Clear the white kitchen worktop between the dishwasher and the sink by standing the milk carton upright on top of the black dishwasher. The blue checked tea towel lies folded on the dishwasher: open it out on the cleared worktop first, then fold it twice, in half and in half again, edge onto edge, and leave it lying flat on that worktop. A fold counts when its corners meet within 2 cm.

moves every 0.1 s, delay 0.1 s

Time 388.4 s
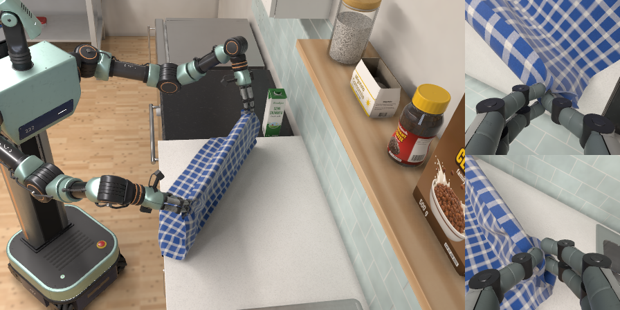C543 R490765475584548526546461420000t500492646i512506647m488507647e379774496 L541765598529585456484550585000t500507646i512495647m488496648e461764636

R521479489494507492500 L516479490498497491500
R521480490494508492500 L516480489498497492500
R519486491495509492500 L516485490498498493500
R516495492496510493500 L515493492498498494500
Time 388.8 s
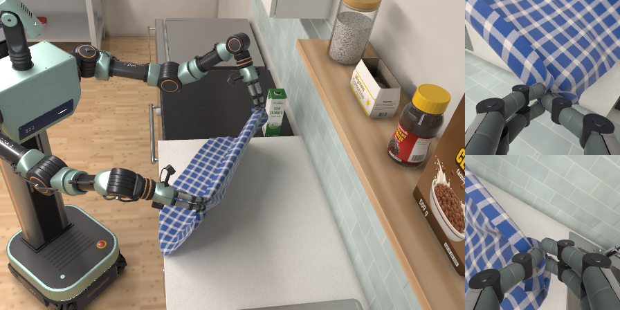C543 R501757470591539512532450420000t500492646i512506647m488506647e382766497 L549756593541580455487554583000t500507646i512495647m488496648e462758630

R514506493497512496500 L514505493499498496500
R512515495498513498500 L514515494500499497500
R509523496499511499500 L512523494
R506527497499509499500 L510528495
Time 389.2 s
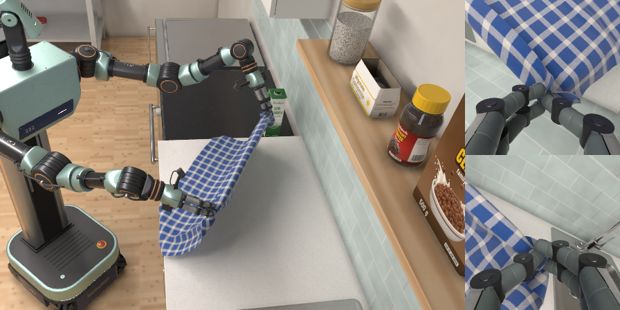C543 R508761467594535495516445418000t500493646i512500645m488505647e384766502 L556761590545577455488555582000t500507646i512495647m488496648e462757626

R504527497 L508526496
R502523498500502500500 L506522497
R500516498 L503516498
R499510499500501500500 L501510499
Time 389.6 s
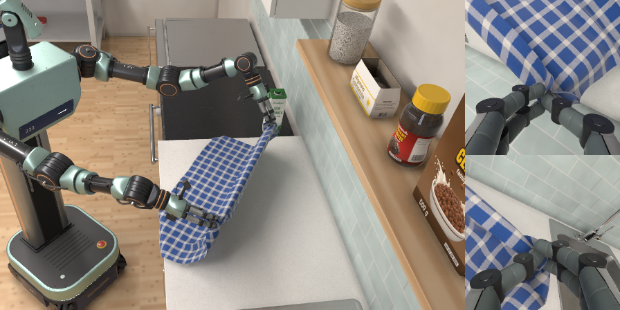C543 R511772466593534489510445417000t500493646i512500645m488505647e384770504 L561772588545577455488555582000t500507646i512495647m488496648e462760625

R498503499 L499503500
L498500500
hold
hold
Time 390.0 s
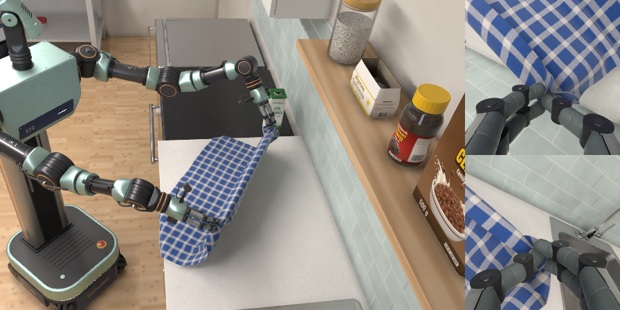C543 R511774466593534488510445417000t500493646i512500645m488505647e384770504 L561774588546577455488555582000t500507646i512495647m488496648e462761625

R497499499
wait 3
R495500501501499501500 L496500502500500501500
R491502503502498502500 L494503503501501502500
R487505505504496504500 L491507504502502505500
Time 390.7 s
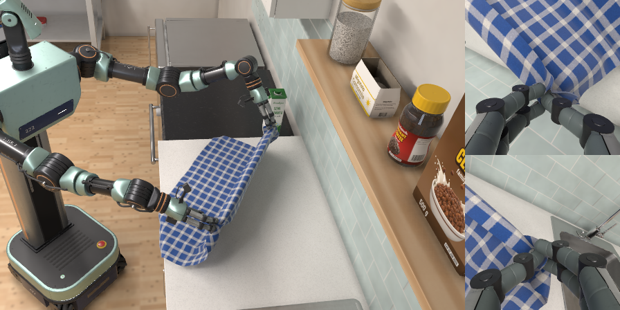C543 R510775466593536489511446417000t500493646i512500645m488505647e384770504 L561775588545577455488555582000t500507646i512495647m488496648e462761625

R483509506507495506500 L488511505502502507500
R480511508508494507500 L486514506502502508500
R478512509508493507500 L484516508502503509500
R476513510509492507500 L483515509502503509500
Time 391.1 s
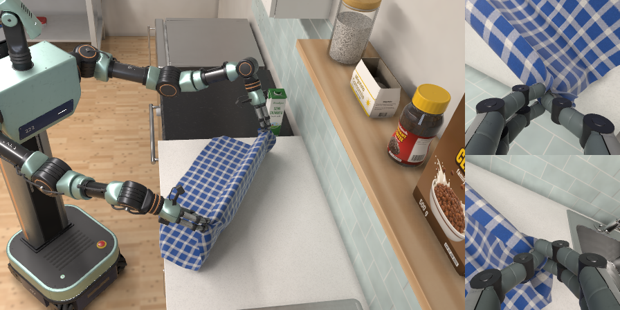C543 R503780469590544501522456413000t500493646i512500645m488505647e382775503 L556781590534583456485551585000t500507646i512495647m488496648e462761626

R476513510509493506500 L482514508501503508500
R477513510508494504500 L480514508500502508500
R477513510507494503500 L479514509499501508500
R476514510507495502500 L479513510498501508500
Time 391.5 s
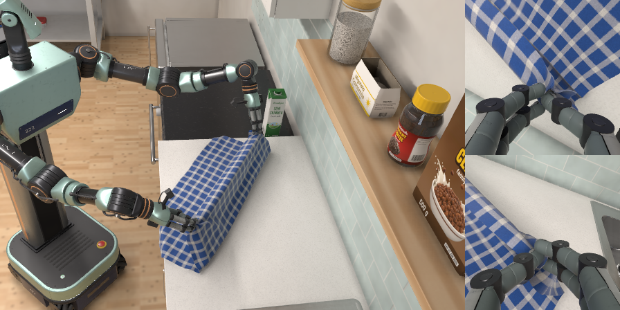C543 R494786474585550515534469411000t500494646i512500645m488505647e378782502 L549788594522587456482548586000t500507646i512495647m488496648e461764629

R476514510507495502500 L479512510497501508500
R477513509506495502500 L478512510497501507500
R477513509506495501500 L478512510498502507500
R477514510504494501500 L479512509498502508500
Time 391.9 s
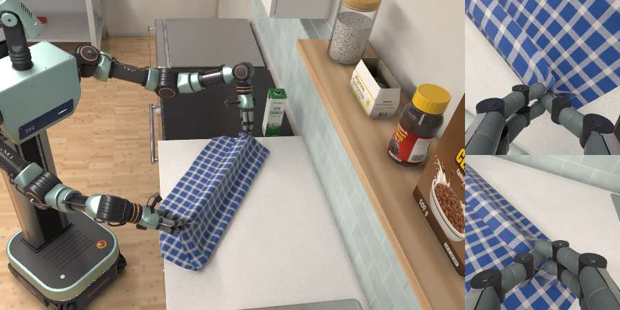C543 R484792478583550525541478411000t500494646i512500645m488505647e373790503 L540794598511587452478549584000t500507646i512495647m488496648e459770636

R477514509503493501500 L479513509499501508500
R477513508502492501500 L479513510500501508500
R478513509500492500500 L479511509500501507500
R478513509500492500500 L479511509500501507500
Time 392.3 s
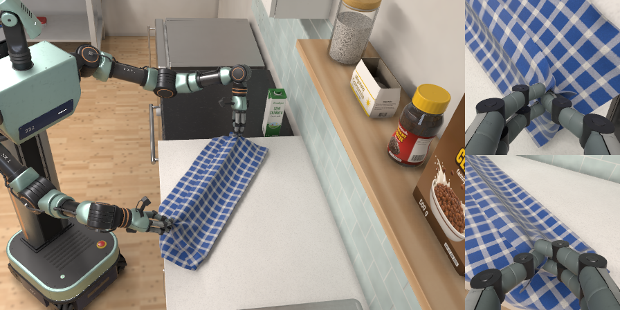C543 R475799483579550536550482415000t500494645i512500645m488505647e367797503 L531800603500587451474547584000t500507646i512495647m488496648e456774642

R477513509500492500500 L479511510500501508500
R479513508500493500500 L481511508500501507500
R481513507500495500500 L483511507500501505500
R484512506500497500500 L485511506
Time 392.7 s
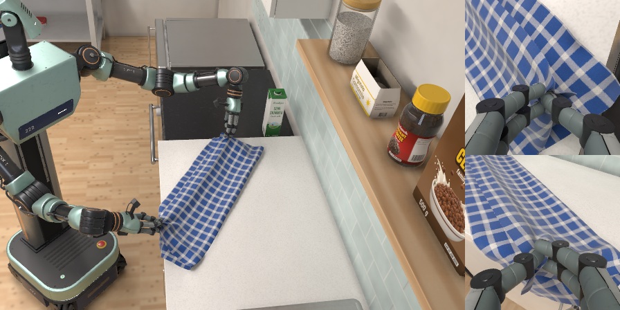C543 R466805487575550544559482421000t500494645i512500645m488505647e361803504 L523806606490587451470544585000t500507646i512495647m488496648e453778647

R486512506501498500500 L487511506500500501500
R488511505 L488509505
R490508503 L491507503
R493506502 L493505502
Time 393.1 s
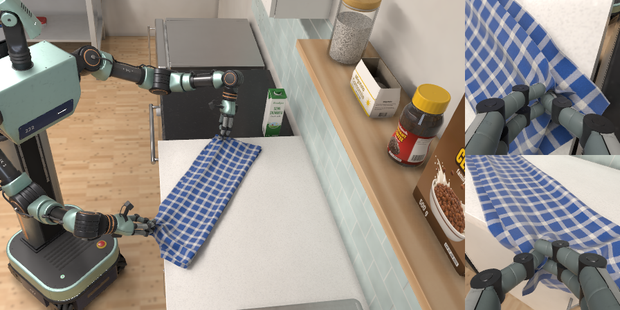C543 R460811489574550546560482422000t500494645i512500645m488505647e356808506 L518811609489587451469544585000t500507646i512495647m488496648e450781654

R495504501 L495503501500500501500
hold
L498499500
hold
hold
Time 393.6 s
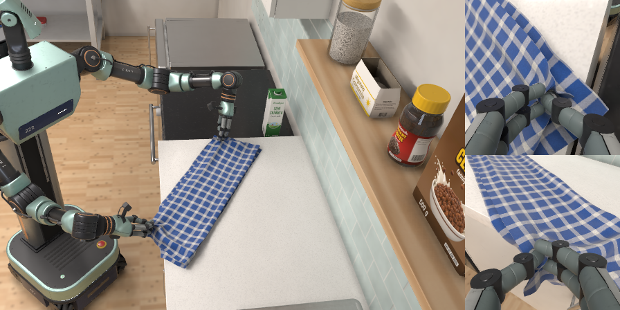C543 R459812490573550546560482422000t500494645i512500645m488505647e354809506 L517813609488586451469543585000t500507646i512495647m488496648e448782656

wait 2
R498501500 L498500500
R498503500 L498502501
R498506501 L497505501
R497508501 L497507501
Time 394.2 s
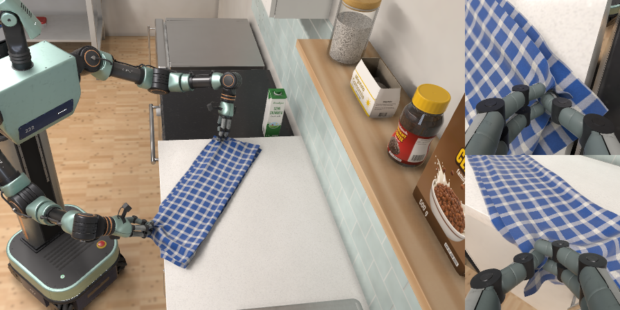C543 R459814490573550546560482422000t500494645i512500645m488505647e354810507 L517814610488587451469543585000t500507646i512495647m488496648e448782656

R497509501 L497507502
R497509500 L497507502
R497507500 L497505501
R498504500 L497505501
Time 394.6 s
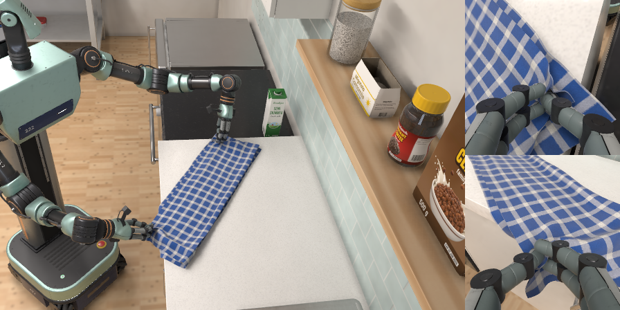C543 R458818490573550546561482422000t500494645i512500645m488505647e353811508 L516817610488586451469544585000t500507646i512496647m488496648e447783657

R499502500
hold
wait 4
R500498501
hold
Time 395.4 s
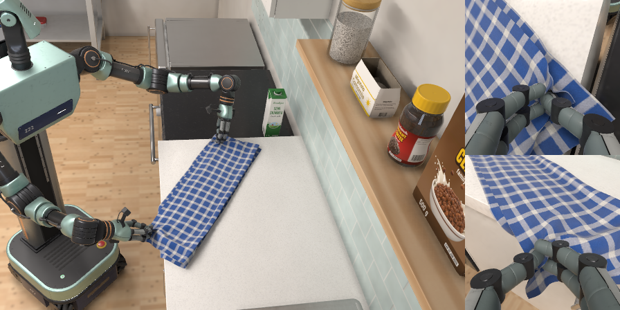C543 R458819490573550546560482422000t500494645i512500645m488505647e352811508 L516817610489586451469544585000t500507646i512496647m488496648e447784657

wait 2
Rt500515492i500494497m500488494 Lt500471481i500523487m500524486
R499499499t500508496i500500499m500494497 L497502502t500482490i500513493m500514492
R499500498t500492499i500514501m500508499 Lt500503498i500494499m500494498
R498500498t500496500i500509502m500503500 L498501502t500502499i500497499m500497499
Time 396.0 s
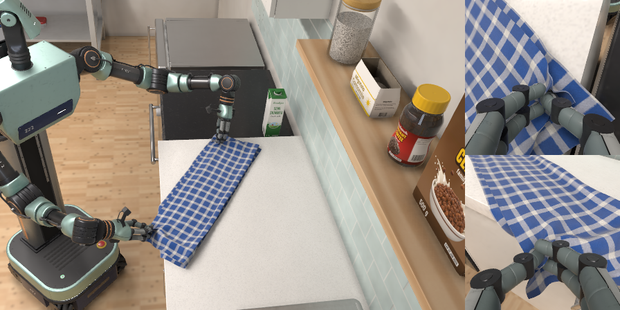C543 R458819490573550546560482422000t500494645i512501645m488506647e353811508 L516817610489587451469544585000t500507646i512495647m488496648e447783658

R498499498t500487500i500515502m500512500 Lt500511500i500488500m500488500
R498499498t500494501i500506502m500506501 L498497501t500507500i500493500m500492500
R497499497t500488500i500512500m500512500 L497497501t500515501i500488501m500486500
Rt500497500i500504500m500504500 L497498501t500510501i500497500m500496500
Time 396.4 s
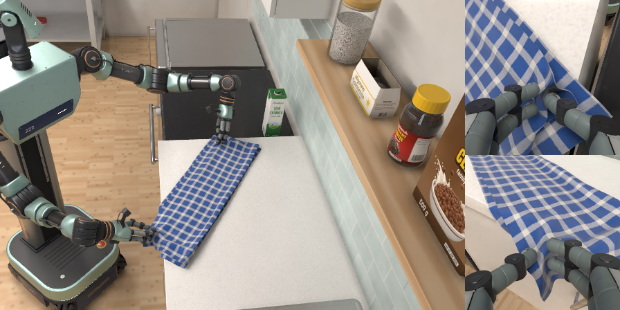C543 R458819490573550546561482422013t500484645i512514647m488514647e352811507 L516817611488587451469543585008t500512645i512487646m488487647e447783658

R498499498t500491500i500511500m500510500 L498497501t500518500i500490500m500491500
Rt500497500i500504500m500504500 L498498502t500513501i500496500m500497500
R498499498t500491500i500509500m500509500 Lt500518500i500490500m500491500
R498499498t500497500i500503500m500503500 L498499501t500515501i500494500m500495500
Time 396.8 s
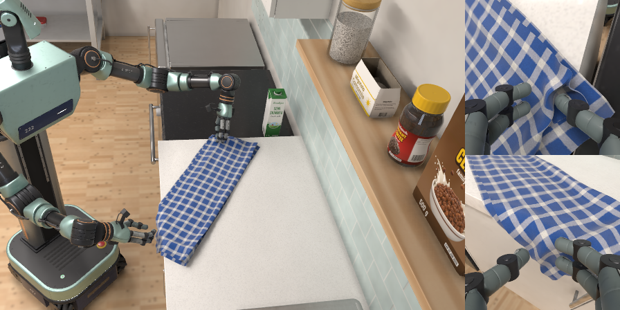C543 R457819489573550546561482422029t500476645i512523647m488523647e352811506 L515816611488587451469543585028t500524644i512479647m488478646e446783659

R498499498t500492500i500508500m500508500 L498499501t500517501i500493500m500493500
R499500498t500497500i500504500m500503500 L498500501t500514501
Rt500494500i500506500m500506500 L498499501i500497500
R498498498t500497500m500503500 L498497501t500502501
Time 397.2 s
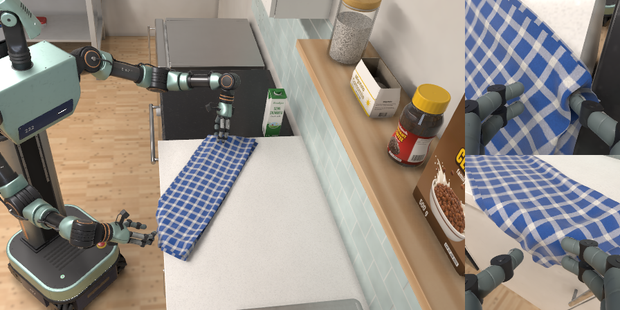C543 R457819488573550546561482422043t500469646i512529647m488529647e352811506 L515816612488587452469543585052t500540645i512472647m488471647e446783659

R496495498t500496500i500504500m500505500 L498494500t500492501
R496491498t500497500i500503500 L498490498t500489501
R495485498t500496500i500504500m500504500 L499485497t500490500
R495479497 L499481497
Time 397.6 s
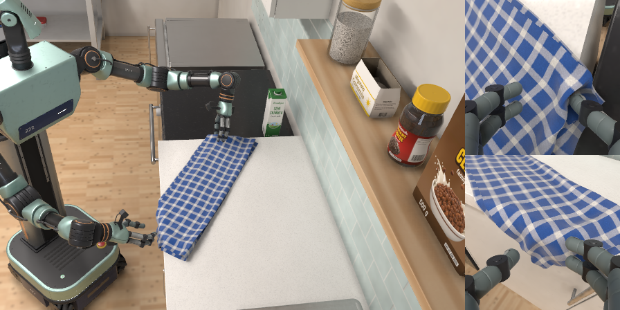C543 R457817487573550546560482422051t500466645i512533647m488534647e351811505 L515814612488587451469543585049t500537646i512470647m488470647e446782660

R499478497500502501500i500502500 L499479496
R506481497499504502500 L499479495
R515485498499506503500 L498482494
R522490499499508504500 L498485494
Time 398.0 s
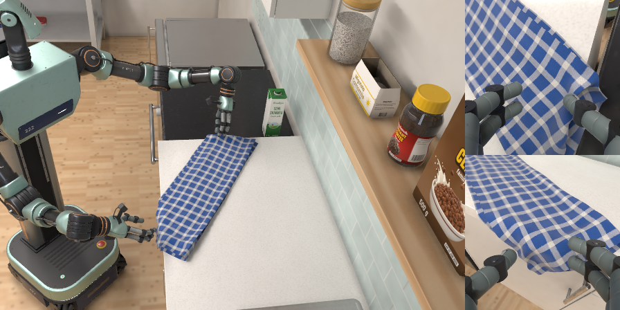C543 R457809486574551543558483421056t500463645i512536647m488536647e354809504 L515806610488587451469543585044t500532645i512470647m488470647e449780658

R527493499499510504500 L498487494
R529494499499511504500 L498488494
R527494499499510504500 L497489495
R524494499499509504500 L497488495
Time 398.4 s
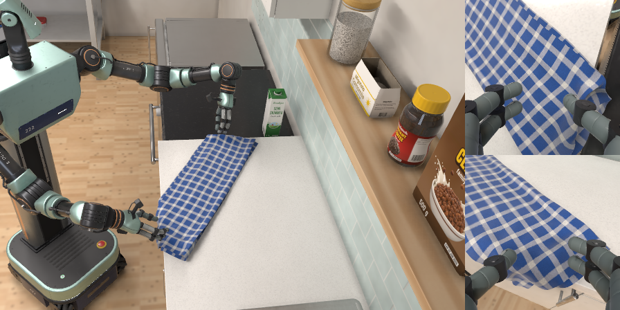C543 R469806485576557532548485413056t500463645i512536647m488536647e363803507 L515801608488587451469543585044t500531645i512470647m488470647e450779656

R518495499499507503500 L497491496
R511497499500505502500 L498494497
R504498499500503501500
hold
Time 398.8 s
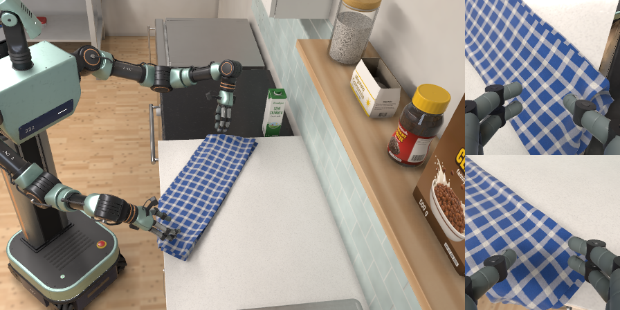C543 R478804484576561524539487409056t500463645i512536647m488536647e370797509 L515797606488587451469543585044t500531645i512470647m488470647e451778654

hold
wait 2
R499499500
R498500501t500502500i500498500m500498500
R497502502500499500500t500508499i500494499m500494499
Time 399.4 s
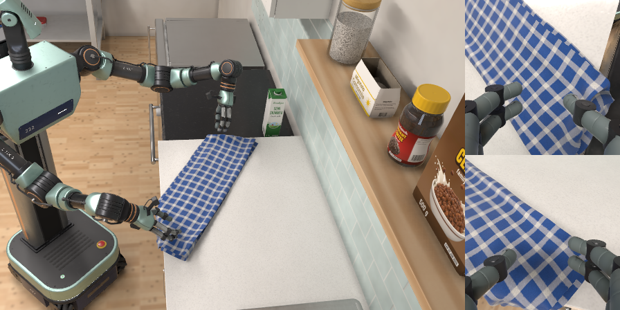C543 R478804484576561523538487408056t500463645i512536647m488536647e370797509 L515797606488587451469543585044t500531645i512470647m488470647e451778654

R496506505501498500500t500505500i500495500m500495500
R496509507502498501500t500502500i500498500m500498500
R495512509503498501500t500506499i500495499m500495499
R494514510503497501500t500501500i500499500m500499500
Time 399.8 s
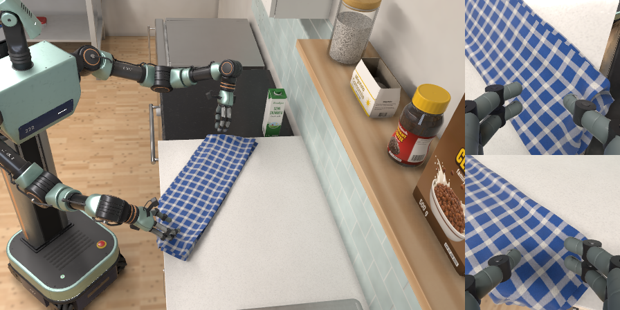C543 R477808487575561526541489409047t500468645i512532647m488532647e369798510 L515797606488587451469543585044t500531645i512470647m488470647e451778654

R494514509502497501500t500508499i500494499m500494499
R495513508501497501500t500500501i500499501m500498501
R496511506501498500500t500505500i500496500m500496500
R497509503t500498501i500500501m500501501
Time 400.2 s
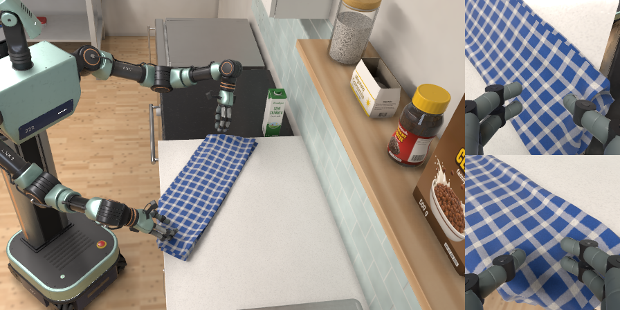C543 R476814490572562531544492411038t500473645i512528646m488527646e368801512 L515797606488587451469543585044t500531645i512470647m488470647e451778654

R498507501m500501500
R499504500i500501500
R500502499
R502500498500501500500t500499500
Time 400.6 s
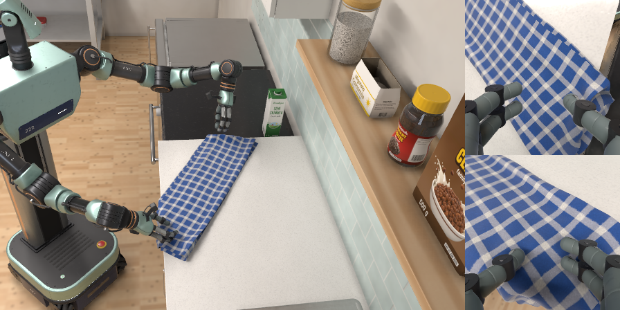C543 R475818491573561531545493411039t500472646i512527647m488528647e367802513 L515797606488587451469543585044t500531645i512470647m488470647e451778654

R505499497500503499500
R508498496500504499500
R511498495501504499500
R512499495501505499500
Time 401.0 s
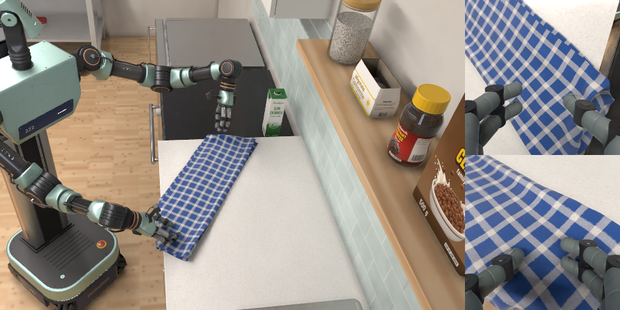C543 R479817489574561528541492409039t500471646i512528647m488528646e368801512 L515797606488587451469543585044t500531645i512470647m488470647e451778654

R513499495500506499500
R513499495500506498500
R512499495500505498500
R512499494500505498500
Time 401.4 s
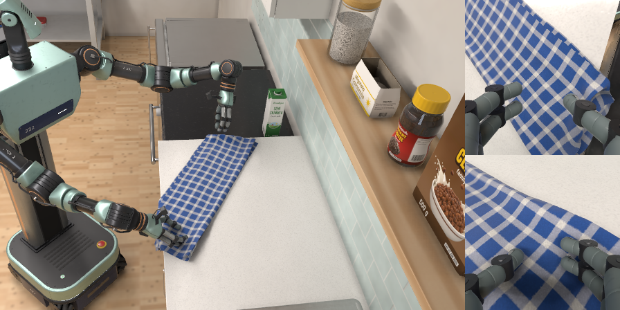C543 R485818487577559522533492406040t500471646i512528647m488528646e371797512 L515797606488587451469543585044t500531645i512470647m488470647e451778654

R513499494500505499500
R512499494500505499500
R509499496500505499500
R506498497500504499500
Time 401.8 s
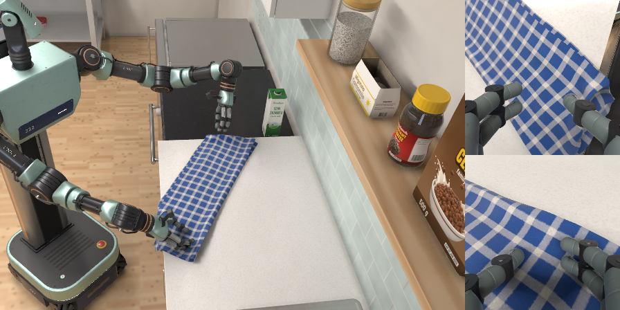C543 R491818484580558517526492404039t500471646i512528647m488528646e373793510 L515797606488587451469543585044t500531645i512470647m488470647e451778654

R503498498
hold
R498499500
hold
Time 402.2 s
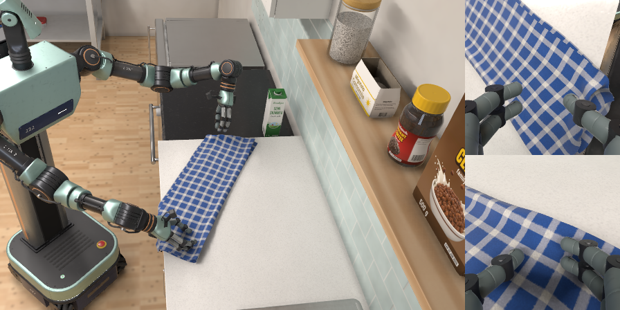C543 R493817484580557515523492403040t500471646i512528647m488528646e375792510 L515797606488587451469543585044t500531645i512470647m488470647e451778654

hold
hold
hold
R498499500
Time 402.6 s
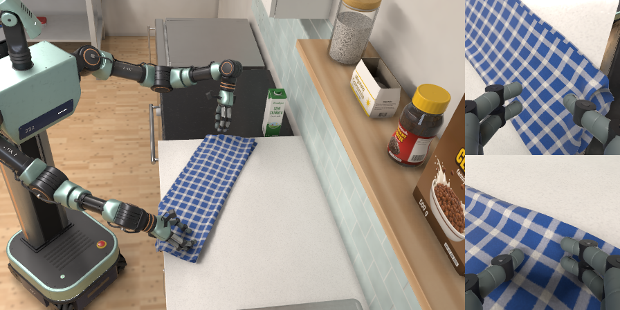C543 R493818484580558515523492403040t500471646i512528647m488528646e374792510 L515797606488587451469543585044t500531645i512470647m488470647e451778654

hold
hold
R498499500
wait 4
R498499500501500500500
R499500500502500500500
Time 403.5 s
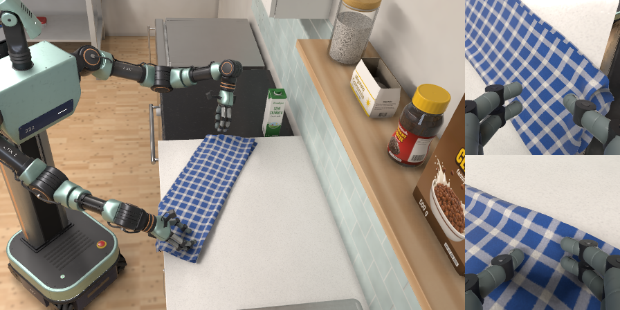C543 R493818484580557515524492403040t500471646i512528647m488528646e374792511 L515797606488587451469543585044t500531645i512470647m488470647e451778654

R500500499502501500500
R502500497501502499500
R505500496500504499500
R508500494500505498500m500501501
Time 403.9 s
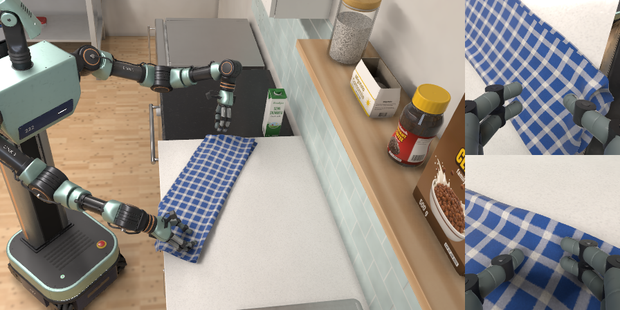C543 R494818483581557514521494402039t500471646i512528647m488527646e375792510 L515797606488587451469543585044t500531645i512470647m488470647e451778654

R509500494500505498500
R508500494500505498500m500502501
R508500494501505498500
R508500494501505498500m500503501
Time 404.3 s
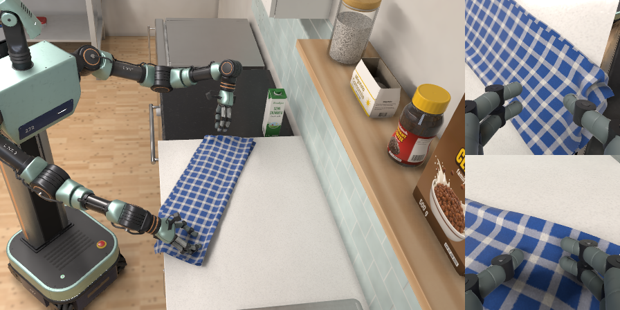C543 R498818480584554508514493401039t500471646i512528647m488526646e377789509 L515797606488587451469543585044t500531645i512470647m488470647e451778654

R506500495500504499500
R504500497500503499500
Rm500503501
hold
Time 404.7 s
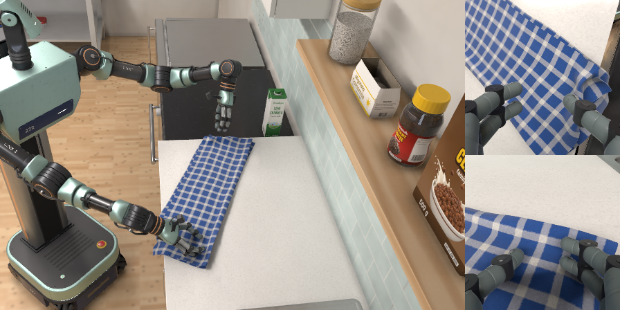C543 R501818478585553503508493401039t500471646i512528647m488527647e378785509 L515797606488587451469543585044t500531645i512470647m488470647e451778654

Rm500503501
Rm500503501
hold
Rt500499500i500502500m500504500 Lt500501500i500498500m500498500
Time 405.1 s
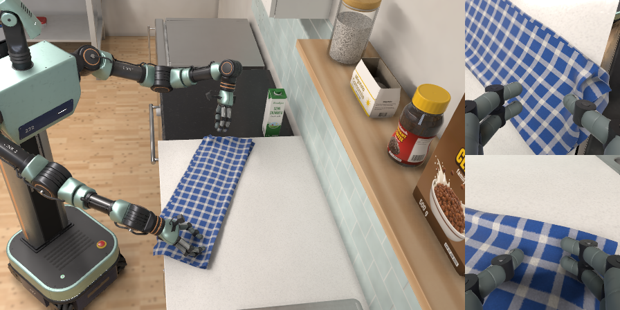C543 R501818478585553503508493401040t500471646i512528647m488528647e378785509 L515797606488587451469543585044t500531645i512470647m488470647e451778654

R497497499t500496500i500504500m500508500 L500499496500499499500t500503500i500497500m500496500
R496493499t500499500i500501500m500506500 L503499489499496499500t500501500i500498500m500498500
R493486499501500500500t500495500i500505500m500508500 L507500479498492498500t500505500i500495500m500495500
R488480500503501500500t500498500i500502500m500500499 L511500469497488497500
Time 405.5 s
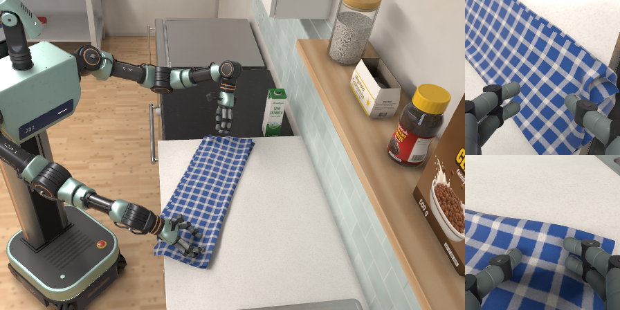C543 R501816478585553503508493401046t500469646i512530647m488534647e378786509 L516797603491586450466545583048t500533645i512468647m488468647e451779653

R482478499507502499500t500495500i500506500m500502500 L513500459495484497500
R477478497511503499500t500498500i500502500m500499500 L516500451493481497500
R471482494515504499500t500495500i500505500m500503500 L516500448492480497500
R467486493519505499500t500498500i500502500m500501500 L514500446490479498500
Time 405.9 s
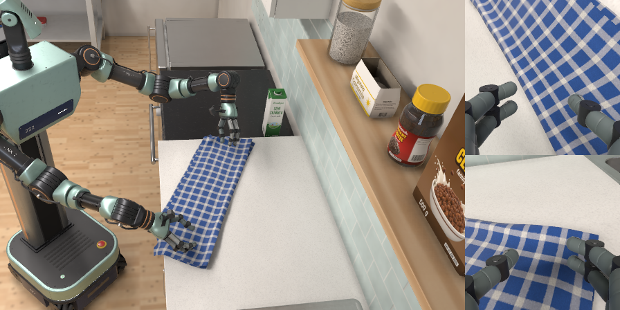C543 R493807477585551507504506400053t500465646i512534647m488535647e374792510 L524798584508582443449552568056t500537645i512464647m488464647e452783644

R464490492522505499500t500495500i500505500m500504500 L512500444488479499500
R464491492523505498500t500498500i500502500m500501500 L509499445488480501500
R464492492523506498500t500496500i500504500m500504500 L506499444487481502500
R465495492523506498500t500499500i500502500m500502500 L504500444486482503500
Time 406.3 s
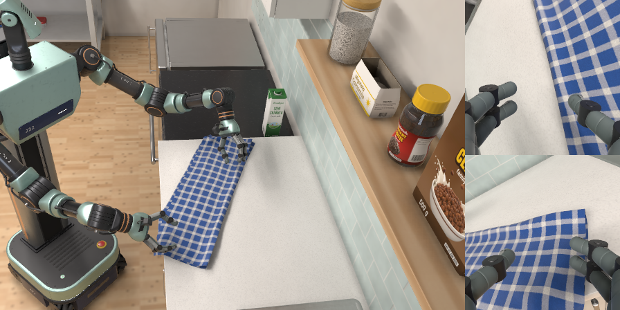C543 R477803474588546515496538408060t500461646i512538647m488538647e365802507 L529798559526571435431561539056t500537645i512464647m488464647e450790630

R467499493523506498500t500497500i500503500m500504500 L501501445485483505500
R468503494524506498500m500502500 L498500444484484506500
R470506494524506498500t500497500i500503500m500503500 L495501444484484507500
R471509494524506498500 L493502445485485508500
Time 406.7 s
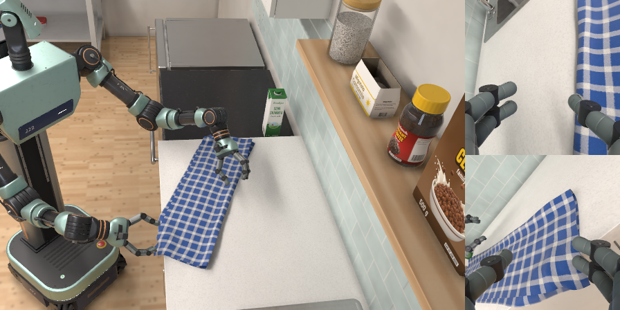C543 R463803471591537521489568428065t500458646i512540647m488541647e352810503 L530799534538558428420559506056t500537645i512464647m488464647e445795614

R472511495524506498500 L490501444485487508500
R474513496524506498500t500499500 L487501446485488508500
R477517497524506498500 L484502447486489509500
R480522497524506498500 L481503446486490510500
